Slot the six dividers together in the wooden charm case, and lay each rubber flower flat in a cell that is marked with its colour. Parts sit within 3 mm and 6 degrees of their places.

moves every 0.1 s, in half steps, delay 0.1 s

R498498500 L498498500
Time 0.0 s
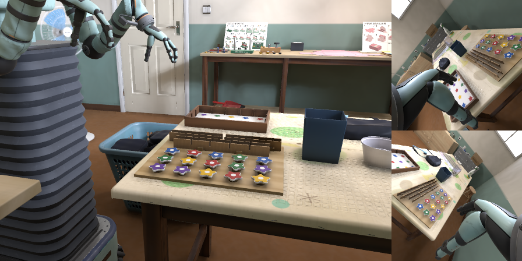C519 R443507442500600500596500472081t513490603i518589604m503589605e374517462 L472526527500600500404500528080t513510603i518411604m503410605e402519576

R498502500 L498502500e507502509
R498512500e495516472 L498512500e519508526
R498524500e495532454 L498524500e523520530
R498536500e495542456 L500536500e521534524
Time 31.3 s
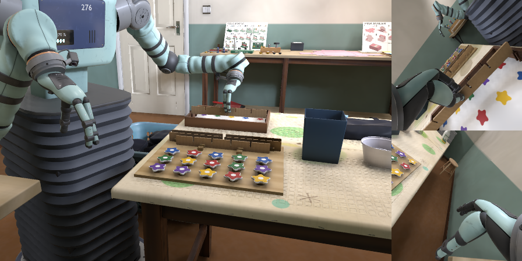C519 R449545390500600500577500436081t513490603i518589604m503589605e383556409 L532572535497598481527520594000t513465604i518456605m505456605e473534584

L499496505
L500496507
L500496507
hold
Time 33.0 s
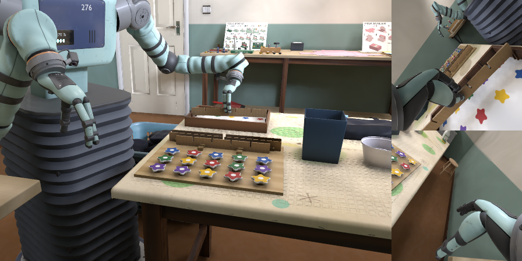C519 R449545390500600500577500436081t513490603i518589604m503589605e383556409 L532573536498598480528519594000t514465604i518456605m504456605e473535584

L496498500
L496500500
L497500499
L499500498501500502500
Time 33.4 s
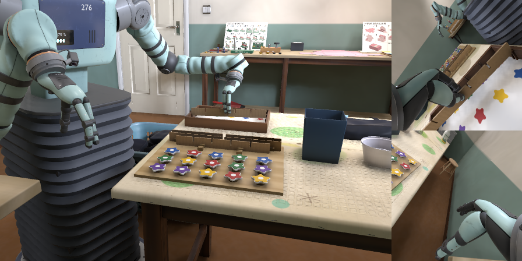C519 R449545390500600500577500436081t513490603i518589604m503589605e383556409 L532573536498598480528519594000t514465604i518456605m504456605e473535584

L499500498
L500500500501498502500
L498498501
hold
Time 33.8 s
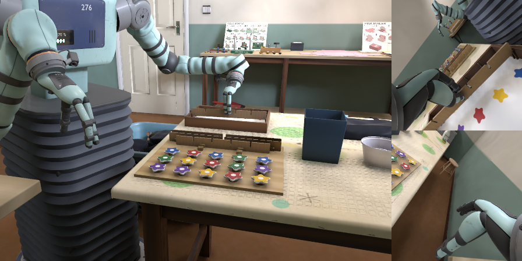C519 R449545389500600500577500436081t513490603i518589604m503589605e383556409 L532574535496598481528519594000t514465604i518456605m504456605e473535584

L497496502
L497498502
L498498501t506468480m501513492
L500498500
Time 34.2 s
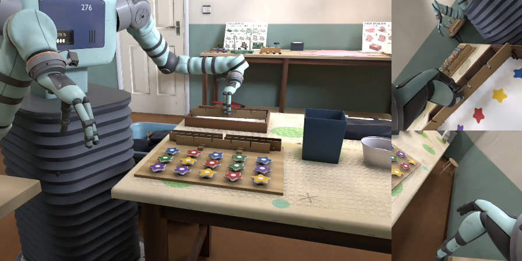C519 R449545389500600500577500436081t513490603i518589604m503589605e383556409 L532574536496598481528519594000t513465604i518456605m503456605e473535584

L500498500501500502500
L497498499
L497498499
hold
hold
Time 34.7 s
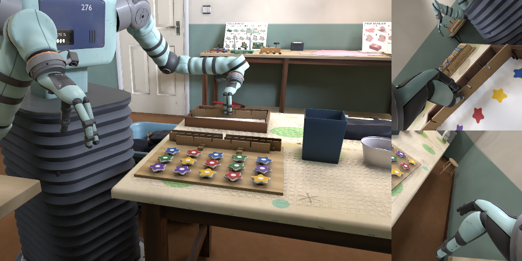C519 R449545390500600500577500436081t513490603i518589604m503589605e383556409 L532575536496598481527519594000t513465604i518456605m502456605e474535584

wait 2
L498498501
L498500501501500502500e503508494
L499502498
L499502498502498503500
L498502501
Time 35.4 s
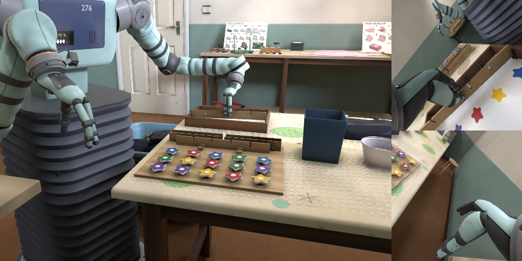C519 R449545389500600500577500436081t513490603i518589604m503589605e384557409 L532575535494598482527519594000t513465604i518456605m502456605e474536583

L498502501501500502500
L497504499
L497506499
L497506499
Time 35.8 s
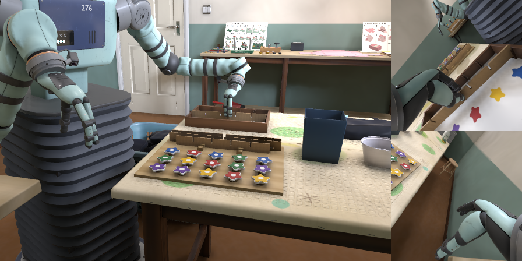C519 R449545389500600500577500436081t513490603i518589604m503589605e384557409 L532577536493598483527519594000t513465604i518456605m502456605e474536582

L497506499
L497506499
L497504499
L498502501
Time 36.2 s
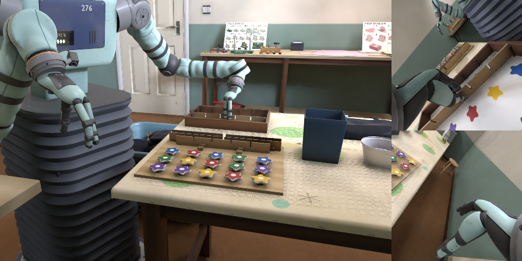C519 R449545390500600500577500436081t513490603i518589604m503589605e384557409 L532579535493598483527519594000t513465604i518456605m502456605e474537581

L498500501
L497500499
hold
hold
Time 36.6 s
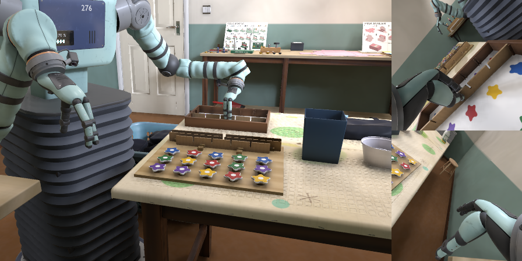C519 R449545390500600500577500436081t513490603i518589604m503589605e384557409 L532580535493598483527519594000t513465604i518456605m502456605e474537581

hold
L498496501
hold
Lt505468480
L497498499
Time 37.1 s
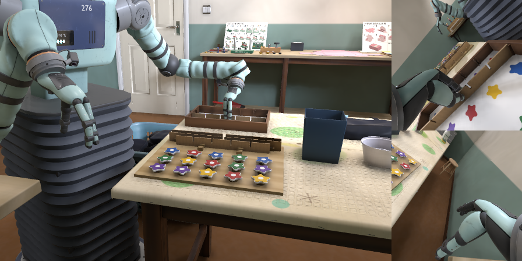C519 R449545389500600500577500436081t513490603i518589604m503589605e384557409 L532580536493598483527519594000t513465604i518456605m502456605e474537581

Lt503479490i498516492m502508495
Lt501496499i500503499m500501499
Lt500501500i500499500m500499500
Lt500501500i499498500m499499500
